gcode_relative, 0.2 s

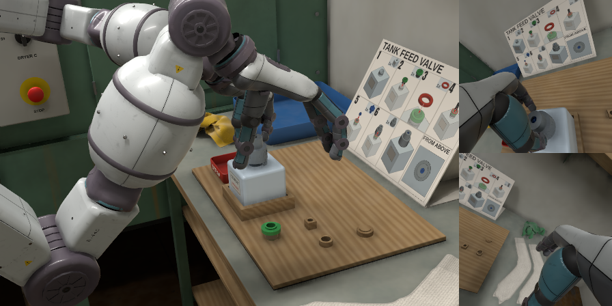R 601 -33 324, 1 0 -100, 100 0 1, 119, tips 21 -13 152, 30 130 154, 6 130 155. L 630 365 171, -2 1 -100, -80 -59 1, 31, tips 21 -22 153, 22 -93 155, 9 -54 91. Base. Camera 388 -864 732, 13 89 -43, 98 -18 -7

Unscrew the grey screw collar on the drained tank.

T2 G91 G1 X0.0 Y-0.6 Z0.0 A0.0 B-0.1 C-21.4 S30.7
